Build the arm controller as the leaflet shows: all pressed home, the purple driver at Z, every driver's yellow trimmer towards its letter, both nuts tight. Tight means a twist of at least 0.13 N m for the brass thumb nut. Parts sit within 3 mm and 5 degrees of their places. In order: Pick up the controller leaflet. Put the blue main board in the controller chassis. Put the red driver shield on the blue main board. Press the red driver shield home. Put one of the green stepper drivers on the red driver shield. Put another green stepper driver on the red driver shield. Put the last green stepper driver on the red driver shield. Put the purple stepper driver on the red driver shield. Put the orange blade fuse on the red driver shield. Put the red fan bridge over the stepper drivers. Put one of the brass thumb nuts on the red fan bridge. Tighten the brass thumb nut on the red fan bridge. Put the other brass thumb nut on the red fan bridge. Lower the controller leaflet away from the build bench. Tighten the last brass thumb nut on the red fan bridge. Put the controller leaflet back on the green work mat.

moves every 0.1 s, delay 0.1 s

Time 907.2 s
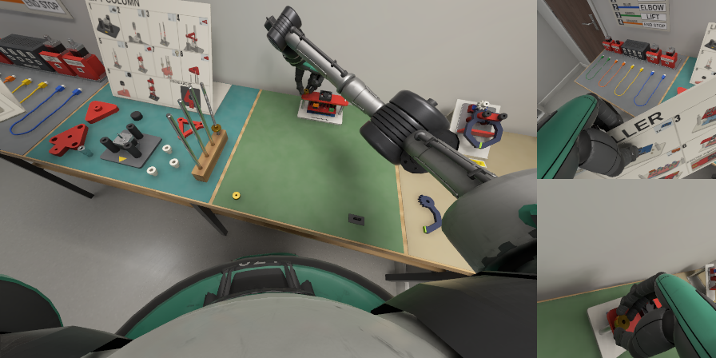C561 R532595390504600503593495536015t515532624i524561625m506562625r490543556l478541551e552554307 L336498294527596510567489427000t515465624i520452625m504452624r487452622l472451609e373517234 E494556

R501500499499511499500
Rt500511497i499494498m500494498
Rt500513496i499493498m500493497
hold
Rt500511497i499494499m500494498
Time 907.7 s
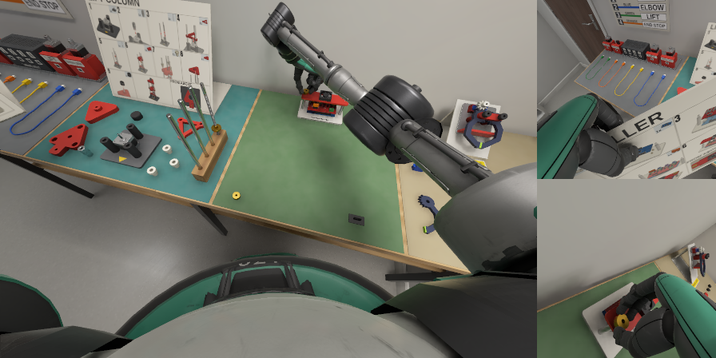C561 R532595390506600501596494526014t515532624i524561625m506561625r490543556l478541551e547551308 L336498294527596510567489427000t515465624i520452625m504452624r487452622l472451609e373517234 E494556

Rt500505499i499498499m500498499
Rt500499500i500501500m500501500
Rt500499500i500501500m500501500
Rt500498500i500502500m500502500
Rt500498500i500502500m500502500
Rt500496500i500505500m500505500r500500501
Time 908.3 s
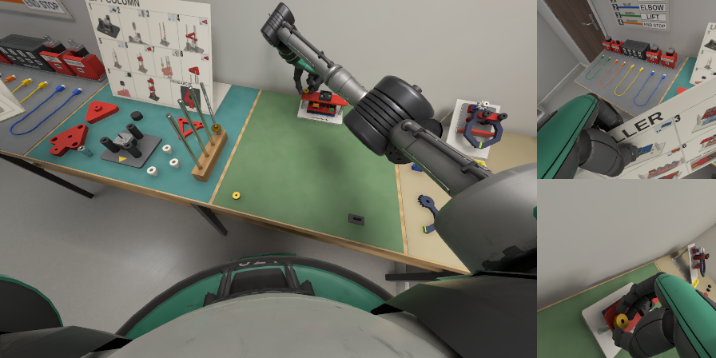C561 R532595390506600501596494527019t516530624i524564625m507564625r490543556l478541551e547551308 L336498294527596510567489427000t515465624i520452625m504452624r487452622l472451609e373517234 E494556

Rt500495500i500506500m500506500r500499502l501498503
Rr500498506l501498505
Rr500499504l500499504
R500499500t500499500r500499506l500500505
R500498500501491500500r500499505
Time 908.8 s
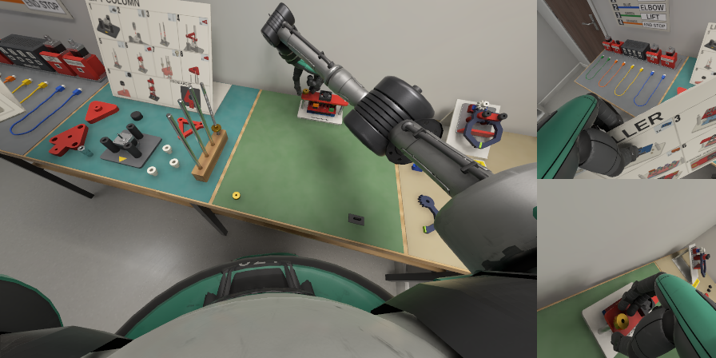C561 R532595390505600501596495527030t515525624i524570625m507570625r490541561l478539555e547551308 L336498294527596510567489427000t515465624i520452625m504452624r487452622l472451609e373517234 E494556

R501496499501479501500r500499503l501500503
R502496499500466501500r500500502
R502495499499455500500e555515489
R502497498500450500500t500499500l500500501e557510486
R501499498500449500500
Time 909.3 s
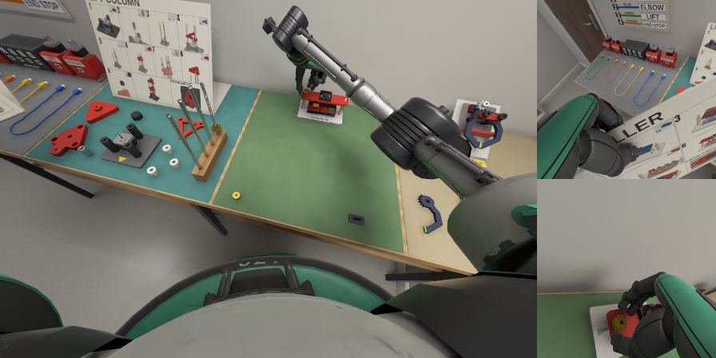C561 R532593390504600504566495575031t515524624i524570625m507570625r490540566l479539559e571559303 L336498294527596510567489427000t515465624i520452625m504452624r487452622l472451609e373517234 E494556

R501500499500449501500
R501500500500448501500
R501499501500448501500
R502498501500449501500
R502498501500451502500
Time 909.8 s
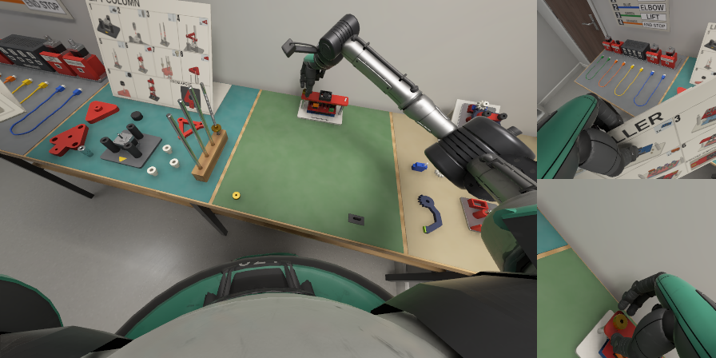C561 R532593390500600505476496597031t515524624i524570625m507570625r490540566l479539560e589559296 L336498294527596510567489427000t515465624i520452625m504452624r487452622l472451609e373517234 E494556

R502499501500452502500e500488506
R501500502500453501500
R501501503500453501500
R500502501500459502500
R499502500500473502500
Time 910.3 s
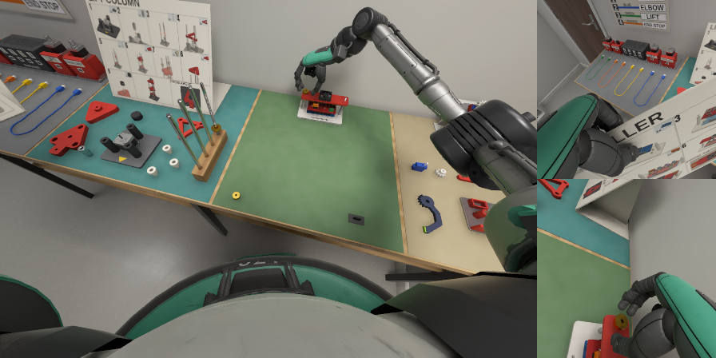C561 R532594390496600502410495542031t515524624i524570625m507570625r490540566l479539560e579553303 L336498294526596510567489427000t515465624i520452625m504452624r487452622l472451609e372517234 E494556

R499502500500487500500
R500501499500495500500
R501500499
hold
hold
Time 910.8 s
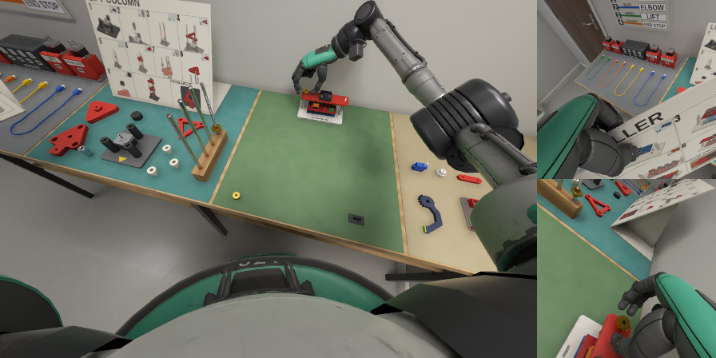C561 R532594390494600501403494525031t515524624i524570625m507570625r490540566l479539560e575551305 L336498294526596510567489427000t515465624i520452625m504452624r487452622l472451609e373517234 E494556

hold
R501500501t500501500i500497500m500498500 Lr500501500
R501500502t500507500i500492500m500492500
R500500502t500511500i500490500m500490500
R500500501500502499500t500502500i499499500m500499500
